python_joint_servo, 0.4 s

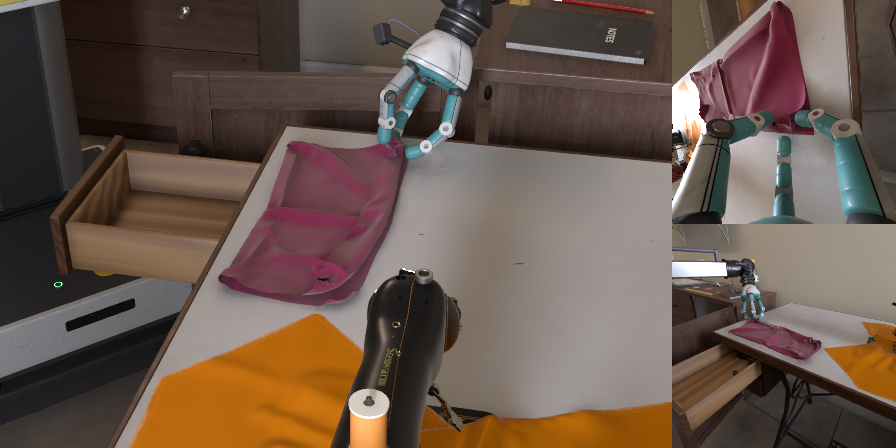R joints -26 232 233 -39 -100 -68, 891 235 790, 10 -63 -77, 3 77 -63, 30, tips 0 -23 147, 20 12 147, -20 11 147. Torso joints 499. Camera 1883 -502 1458, -71 46 -54, 54 84 0
arm.servo_j([-0.446, 0.232, 0.233, -0.673, -1.753, -1.192])
arm.gripper.move(0.030)
arm.move_thumb(0.000, -0.023, 0.147)
arm.move_index(0.020, 0.012, 0.147)
arm.move_middle(-0.020, 0.011, 0.147)
torso.move(0.499)

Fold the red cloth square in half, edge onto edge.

arm.servo_j([-0.446, 0.232, 0.233, -0.671, -1.753, -1.191])
torso.move(0.535)
